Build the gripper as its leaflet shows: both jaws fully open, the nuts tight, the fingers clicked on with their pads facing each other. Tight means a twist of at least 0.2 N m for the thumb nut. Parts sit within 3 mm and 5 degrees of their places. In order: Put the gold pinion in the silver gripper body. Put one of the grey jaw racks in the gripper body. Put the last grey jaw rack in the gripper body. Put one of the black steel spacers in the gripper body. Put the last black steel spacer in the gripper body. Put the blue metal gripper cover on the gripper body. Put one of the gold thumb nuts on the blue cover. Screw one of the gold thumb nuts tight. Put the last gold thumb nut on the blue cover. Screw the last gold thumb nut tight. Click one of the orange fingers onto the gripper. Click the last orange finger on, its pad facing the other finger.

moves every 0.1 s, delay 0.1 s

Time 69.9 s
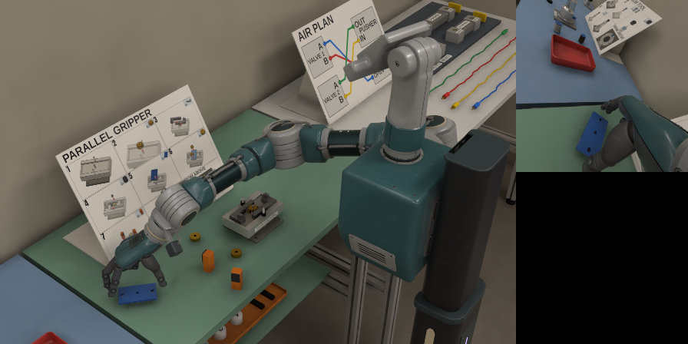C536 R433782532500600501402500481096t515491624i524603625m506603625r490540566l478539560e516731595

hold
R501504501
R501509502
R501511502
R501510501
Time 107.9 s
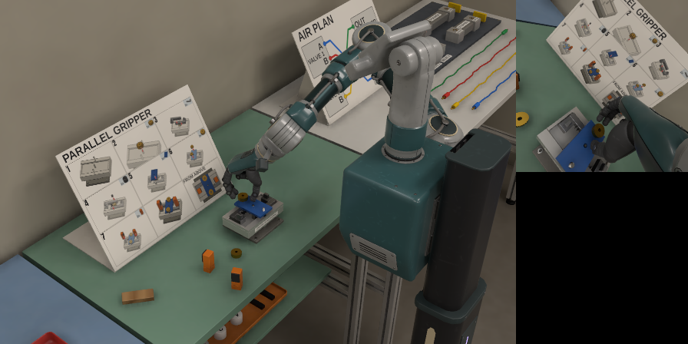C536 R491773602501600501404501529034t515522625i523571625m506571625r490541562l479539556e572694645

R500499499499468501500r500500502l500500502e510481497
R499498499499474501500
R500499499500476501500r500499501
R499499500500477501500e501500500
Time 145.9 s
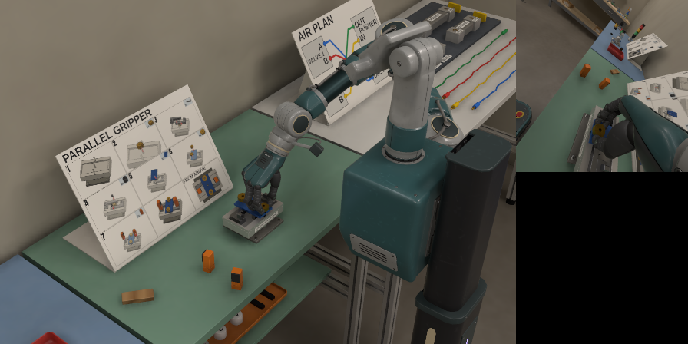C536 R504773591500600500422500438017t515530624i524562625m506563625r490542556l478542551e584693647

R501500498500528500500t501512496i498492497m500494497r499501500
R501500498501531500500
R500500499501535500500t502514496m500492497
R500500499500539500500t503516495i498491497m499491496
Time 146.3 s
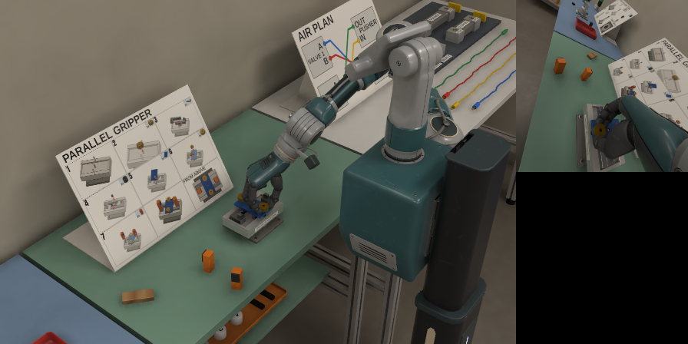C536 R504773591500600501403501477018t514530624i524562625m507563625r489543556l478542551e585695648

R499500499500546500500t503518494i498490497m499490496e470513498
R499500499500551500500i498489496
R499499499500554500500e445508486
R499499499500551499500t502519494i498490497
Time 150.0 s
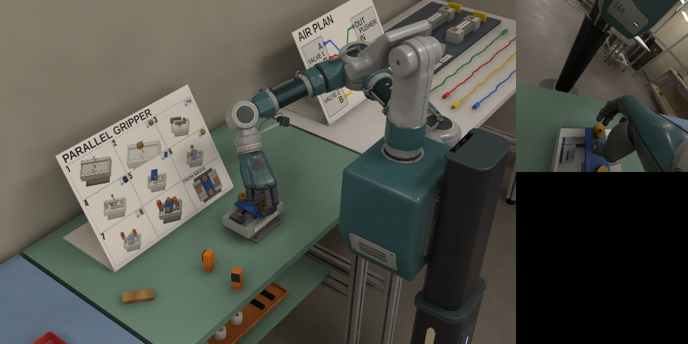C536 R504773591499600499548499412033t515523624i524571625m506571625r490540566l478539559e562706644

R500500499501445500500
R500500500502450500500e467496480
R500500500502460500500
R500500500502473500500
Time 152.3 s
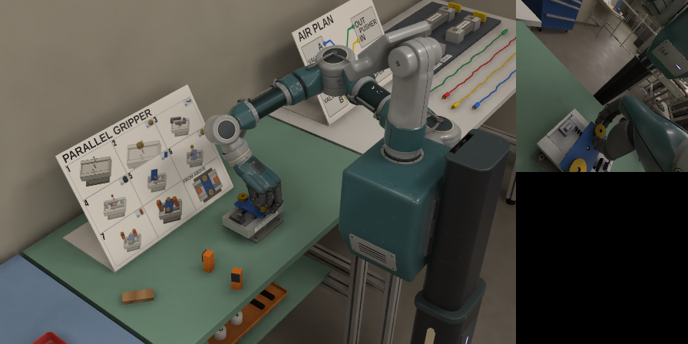C536 R504773592499600500585501447019t515529624i524562625m506563625r490541565l479539558e548706636

R500499499499554500500t501512497i499493498r500500497l501500498e542500520
R500500499500554500500t501514496i498492497m499491496r500500497l500500498
R500500499500554500500t501513496i498493497m499491496l500500498e544497515
R499500499500554501500t502515495i498492497m499490496r500500497l500500498
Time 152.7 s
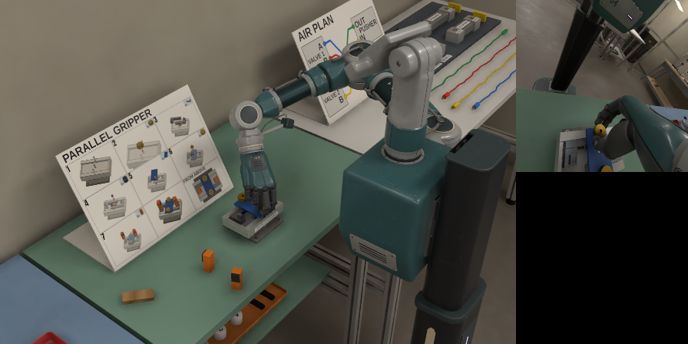C536 R504773591500600501521501402018t515529624i524561625m506563625r490540561l479540555e564706644

R499500500500552501500t502517495i499491497m500490496l500501498e543487509
R499499500500547501500t502518495i498490497m500489496r500501497l500501498
R499499500500541501500l500501498e523474500
R499500500500537501500t501517494r500501498
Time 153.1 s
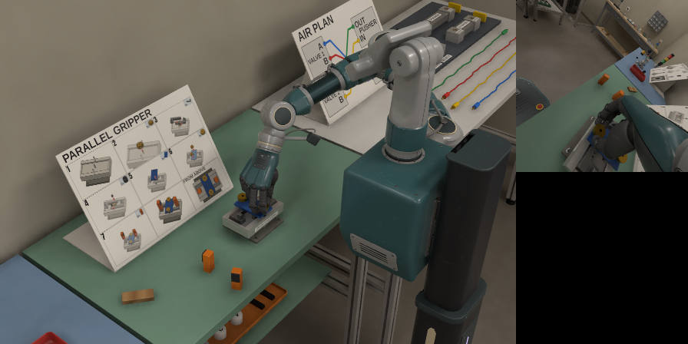C536 R504773591500600501449501414017t516530624i524562625m506563625r490541558l478541552e581701648

R499500500501532500500
R500500500501527500500e502479495
R500500500500526500500r500501499l500501499e504494499
R501500500500526500500
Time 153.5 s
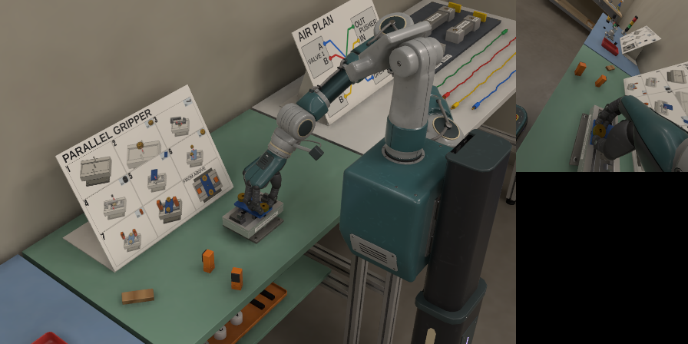C536 R504773591500600500416500445017t516530624i524562625m506562625r490542557l478541551e583689646

R501500499501530500500
R500500499501534499500t500515496i499491497m499490496r500501499
R500500499501538499500t501517495i499490497m499489495
R500500499501544500500e474515499
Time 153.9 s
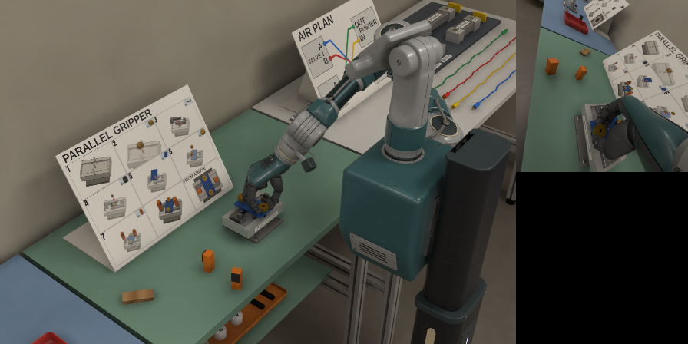C536 R504773591501600500401501488017t515530624i524562625m506563626r490543556l478542550e584695648

R499500500500551500500t501515496i498491497m500490496
R499500500500554500500t501517494i497490496m500489495e448509488
R500500500501552500500t501518494m500490496
R500500499501543499500i498491497e454506483
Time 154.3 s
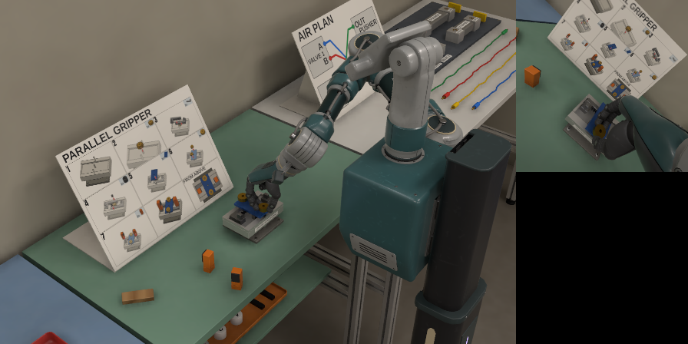C536 R503773591500600499419500558017t515529624i524561625m506562625r490543556l478542550e568701645

R501499499501532499500
R501499499501517500500t502516496i499493498m500492497
Rt501512497i499494498m500493497
hold
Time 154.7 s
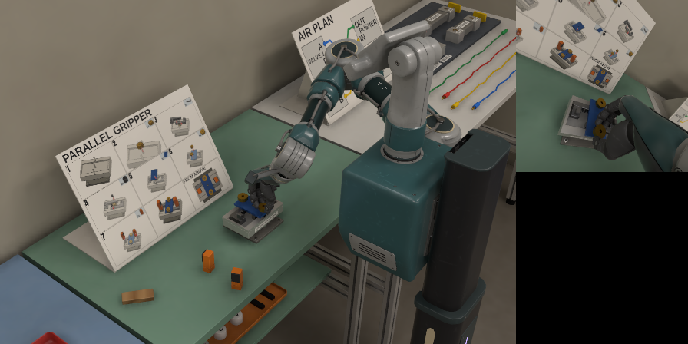C536 R503773591500600500447500585018t514529624i524561625m506562625r490543556l478542550e554703640

R501500499500500499500t502514496
Rt502516495i499493498m500492496
Rt502518494i498492497m500491496
Rt501514496i499493498m500493497
R501499499t500505499i499498499m500497499
R501498499t500499500i500501500m500501500
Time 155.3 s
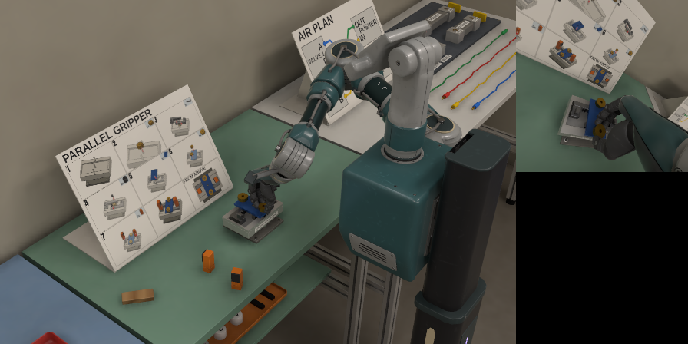C536 R503773591501600500447500585018t515529624i524561625m506562625r490543556l478542550e554703640

Rt500498500i500501500
R500499499500498500500t500498500i500501500m500502500
R500499498500489500500t500498500i500502500m500502500
R500500498500477500500t500495500i500507500m500507500r500499501l500499501
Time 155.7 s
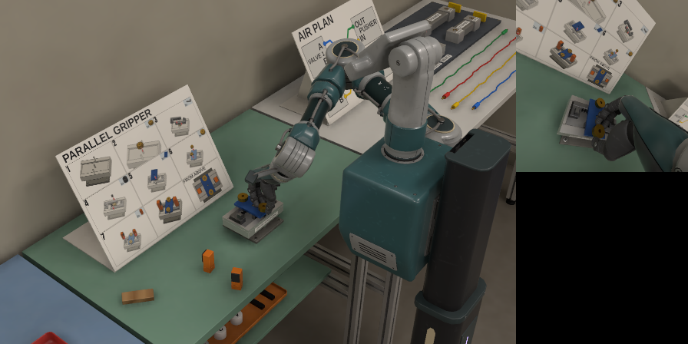C536 R503773591501600500445501583023t515526624i524563625m506564625r490543556l478542550e554703640

R501500499500463500500i500507500r500499502l501497503e538492514
R501500499500452500500t500498500r500498506l500499504
R501499499500446501500r500499504l501498504e557492514
R501499499500446501500l501499505
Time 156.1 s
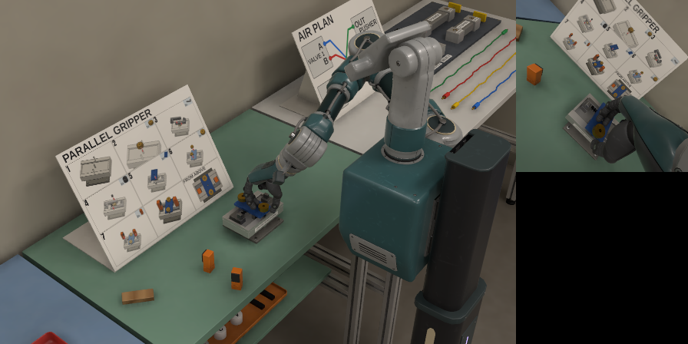C536 R504773591502600501408501539033t515522624i524570625m506571625r490541560l478540554e568700645

R500499499499453501500r500498503e538485504
R500499499499460501500r500498503l500501503e521477498
R500499499499464501500r500499503l500500502
R500499499500469501500
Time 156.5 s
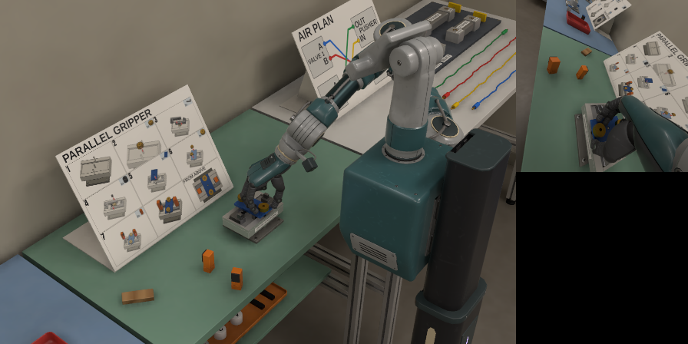C536 R504773591501600501404501473033t515523624i524570625m506571625r490539564l479539559e583693647

R499499500500474501500r500501501e498486496
R499499500500476500500r500501501e500504501
R499500500500476500500r500501501
R500500499500472500500
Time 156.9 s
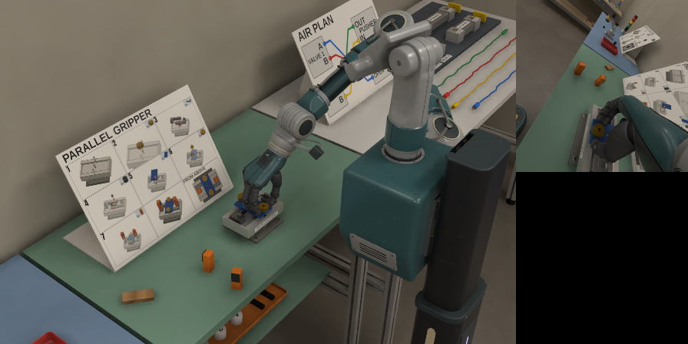C536 R504773591500600501422501438033t515523624i524570625m506571625r490540565l479539559e583688646

R501500498500467500500
R501500498500463500500
R500500498500457500500e478522500
R500499498500451500500
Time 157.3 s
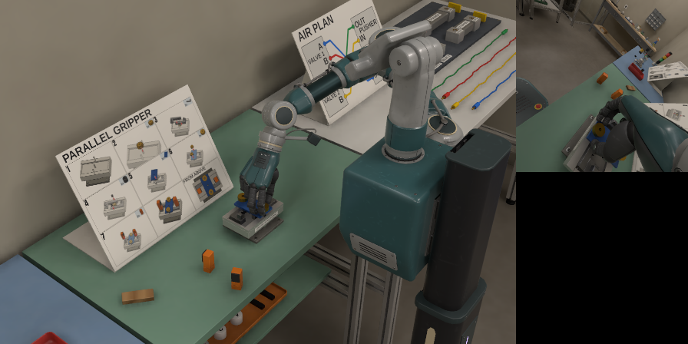C536 R504773591500600501461501408033t515523624i524570625m506571625r490540566l479539559e581699648

R500499498500447500500e459511491
R500500498500446500500
R500500498501445500500e455503484
R501500499501445500500
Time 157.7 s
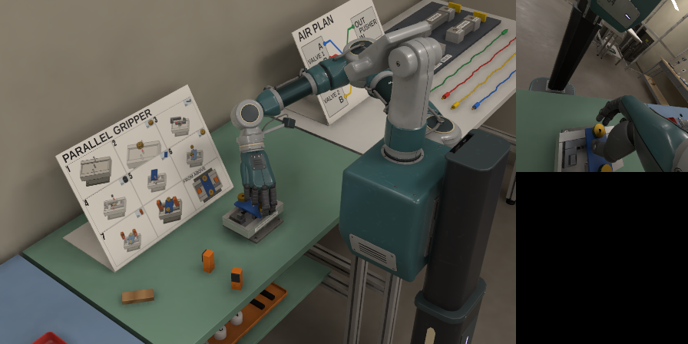C536 R504773591499600499537499407033t515523624i524570625m506571625r490540566l479539559e565705645

R500500499502446500500e458498479
R500501499502446500500
R500500500502454500500e470496481
R500501500501465500500
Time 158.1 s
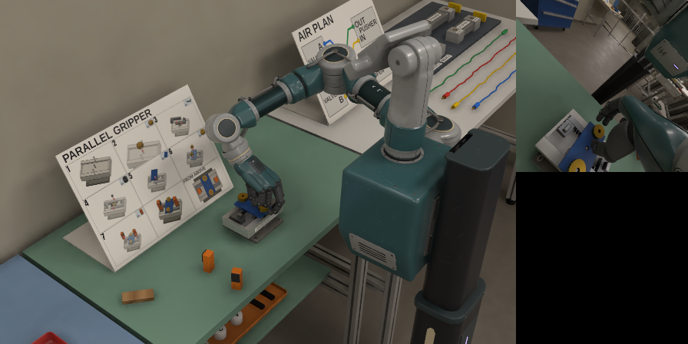C536 R504773591499600498592500461033t515523624i524570625m506571625r490540566l479539559e548705637

R500500500501479500500
R500500499501491500500
hold
hold
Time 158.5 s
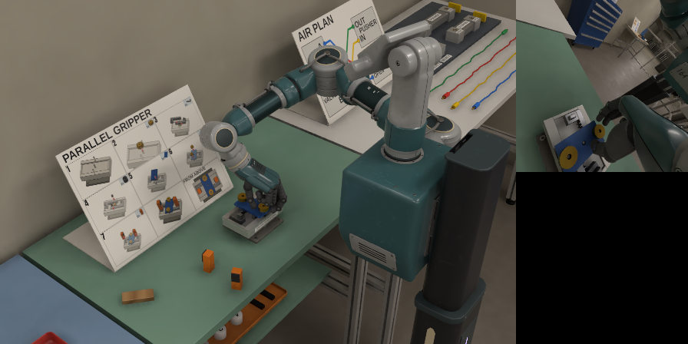C536 R504773592500600499599500486033t515523624i524570625m506571625r490540566l479539559e543704633

hold
Rt500503500i499496500m500496500
R500501499t500504500m500495500
Rt500504500i500495500m500495500
Rt500503500i500496500m500495500
Rt500503500i500496500m500495500
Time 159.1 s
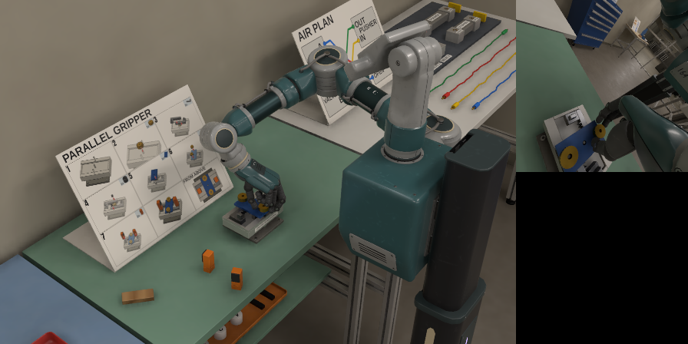C536 R504773592500600499599500486025t515526624i524566625m506566625r490540566l479539559e543704633

Rt500503500i500495500m500495500
Rt500499500i500495500m500500499
R500500498501502500500t500503500i500499500m500497499
R500500498500511500500t501512497i499496498m500493497r500500498l500501498
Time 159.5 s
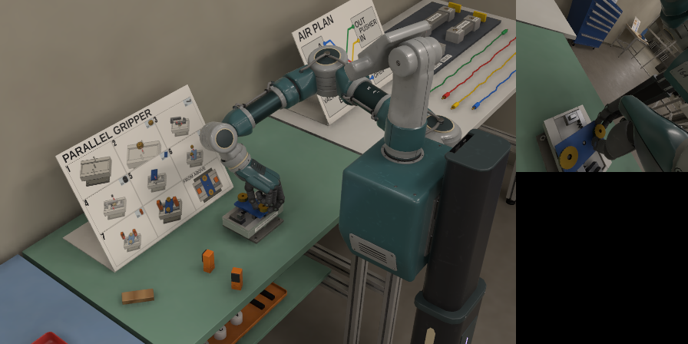C536 R504773592500600499599500486021t515527624i524562626m506564626r490540566l479539559e543704633

R500500499500523500500t502516496i499494498m500491497r500500497l501500497e511502508
R500500499500538500500i499493498l501501497
R500499499500548500500t502515496i499493498m499491497r500500497l501501498e529502518
R501500499500553500500t502517495i498491497m499490496r500500497l500500498
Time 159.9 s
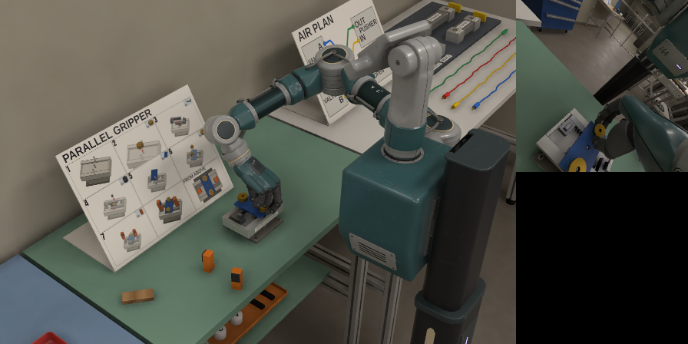C536 R504773591500600500585500447018t515529624i524562625m507562625r490540563l479540556e547705636

R501500499500554501500t502519494i498491497m499489496l500500498e541500520
R500500499500554501500t502521493i498490496m500488495r500500497l500500498
R500499499499554500500l500501498e547494516
R500500500499555500500r499501497l500501498
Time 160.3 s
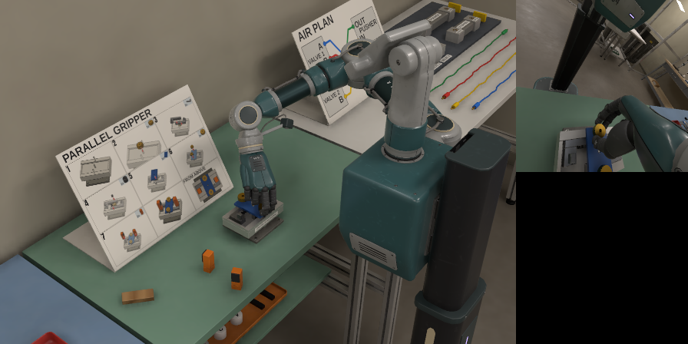C536 R504773591500600501521501402017t515530624i524561625m506562626r491540559l479540554e564705644

R500500500500553501500i498490497l500501498e541487508
R500499500500547501500
R500499499500541501500r500501499l500501499e523474500
R500500500501537501500e511466495
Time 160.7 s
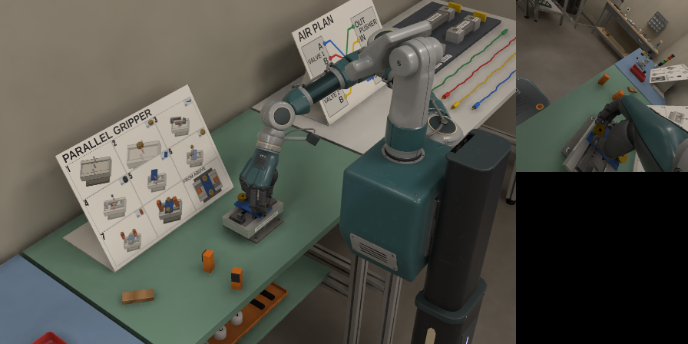C536 R504773591500600500450500413017t515530624i524562625m507562626r490541557l478541552e580700648

R500500500501531500500e502464492
R500499499500526500500i498489496r500502499e499472492
R501500499500524500500e503491498
R501500498500523500500t501518495i498490497m499490496e508513505
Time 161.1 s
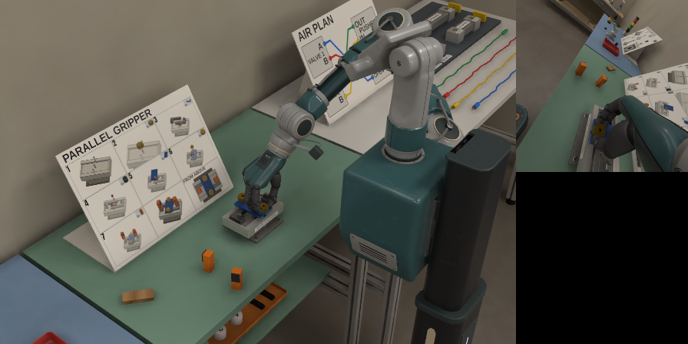C536 R504773591500600501418501443017t516530624i524562625m507562626r490543556l478542551e582686645

R501500498500527500500t500514496i499492498m499491497
R501500499500532500500t501516495i498491497m499490496
R500500499500536500500t501518494i498490496m500489495
R500500499501541499500t502520493i498489496m500488494
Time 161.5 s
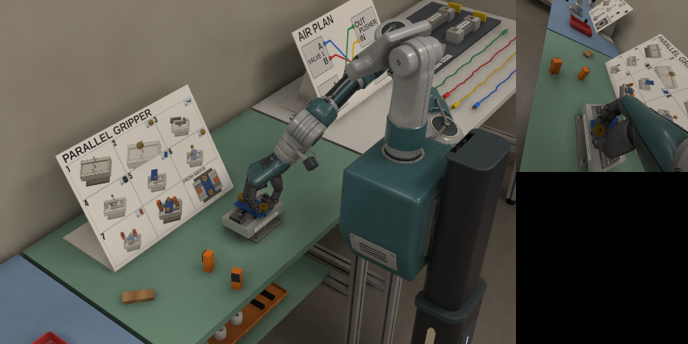C536 R504773591500600500402500483017t515530624i524562625m506562626r490543556l478542551e584693647

R499500499501548499500m500488495e463513496
R499500499500553500500
R499500499500554500500e445508485
R500500499501547500500
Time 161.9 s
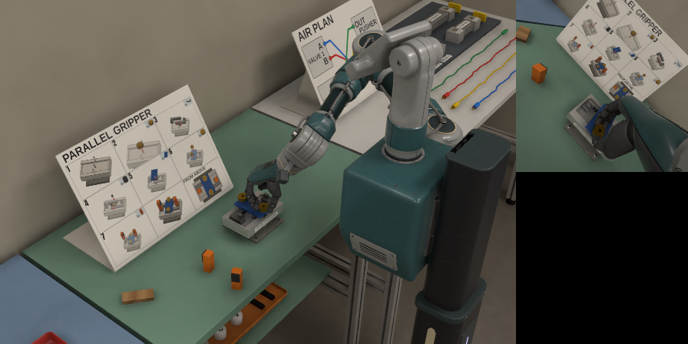C536 R503773591500600499414501552017t516529624i524561625m507562625r490543556l478542551e571700646

R500500498501537499500
R500499498500523499500
R500499499500510499500
hold
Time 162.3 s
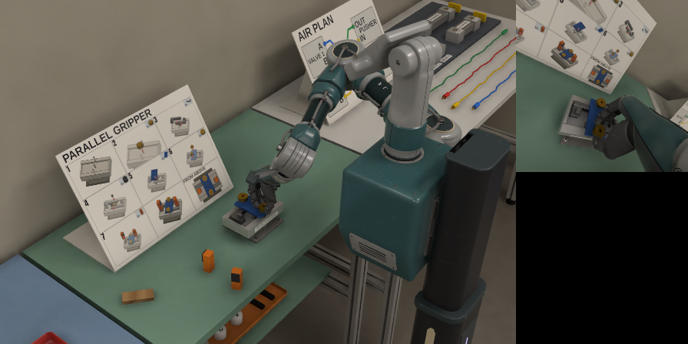C536 R503773591500600500447500585017t515529624i524561625m507562626r490543556l478542551e555704640

hold
Rt502515496i499494498m499493497
Rt500504499i500498499m500498499
Rt500499500i500501500m500501500
R500499498500498500500t500499500i500501500m500501500
R500499498500489500500t500499500i500502500m500502500e510494504
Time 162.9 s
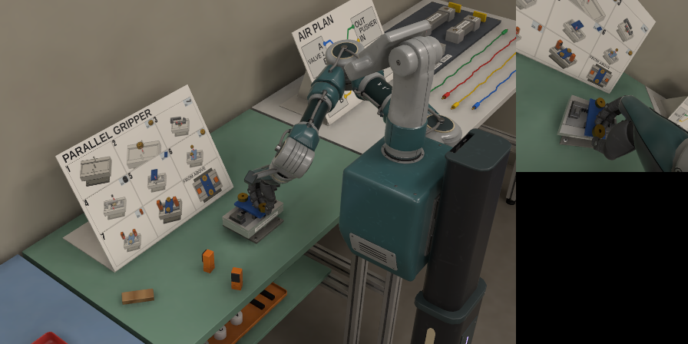C536 R503773591501600500447501585021t515527624i525562625m507563626r490543556l478542551e554704640

R500499498500477500500t500498500i500503500m500502500
R501499499500463500500t500494499i500507500m500508499r500499502l500499501e539491515
R501500499500452500500t500495500i499507500m500508499r500498504l500498503
R502500499500447501500t500498500m500505500r500497505l501498506e557492515
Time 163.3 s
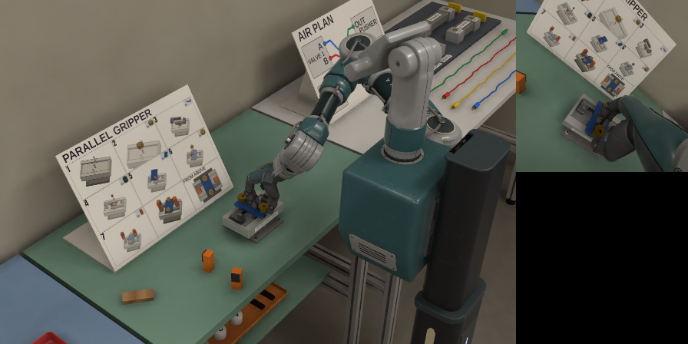C536 R503773591501600500417501556030t515523624i525567625m507569625r490543557l478541552e563701643

R502500499500447501500r500499506l500500504
R501499499500453501500l500500503e538485504
R500500498499459500500r500501503l500500502e520477498
R500499499499464500500r500500502
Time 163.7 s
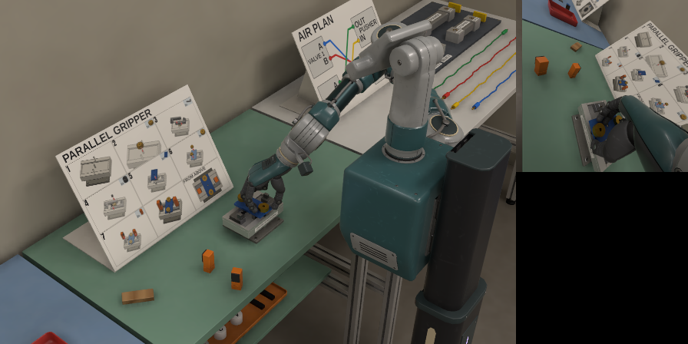C536 R504773591501600501401501487034t515522624i524571625m507572626r490541563l478540557e582696648

R499499500499469501500r500500502
R499499500500474501500l501500501
R499499500500477500500r500499501e498502500
R500500499500477500500l500499501
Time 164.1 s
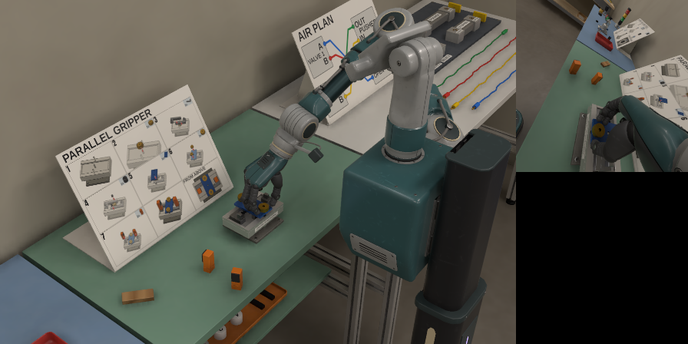C536 R504773591500600501416501445034t515522624i524571625m507572626r490541565l479540559e583686645

R501501499500473500500l500499501
R501500498500467500500
R500499498500463500500
R500500498500458500500e481522501
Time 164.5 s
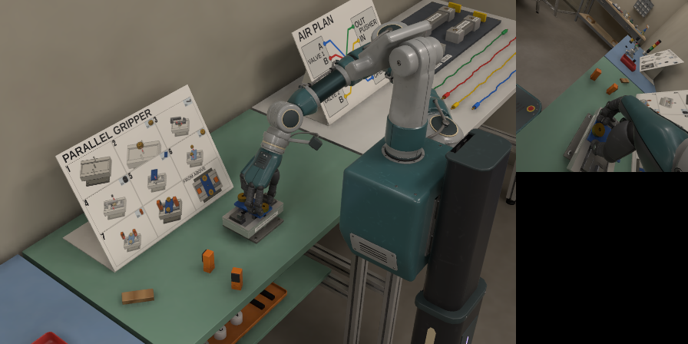C536 R504773591500600501447501415034t515522624i524571625m507572626r490540566l479539560e582696647

R500500498500452500500
R500500498500447500500e460514492
R500500498500446500500
R500500498501446500500e455502484
